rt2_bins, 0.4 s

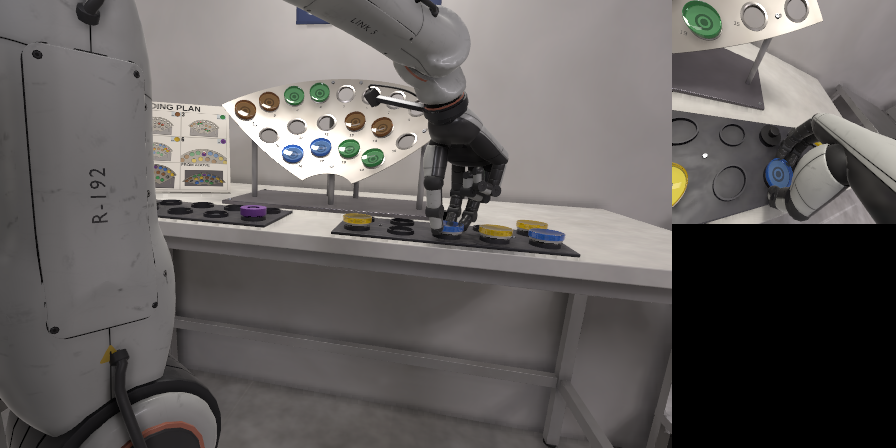R 534 -268 886, 0 0 -100, 82 -57 0, 46, tips 21 32 176, 34 99 178, 8 100 178, -14 57 87, -30 57 78. Base. Camera -144 -202 1007, 96 20 -21, 21 -98 5

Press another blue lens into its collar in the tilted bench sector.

0 132 131 156 128 118 124 197 128 128 128 128 128 128 128 128 128 127 129 125 127 129 124 128 128 128
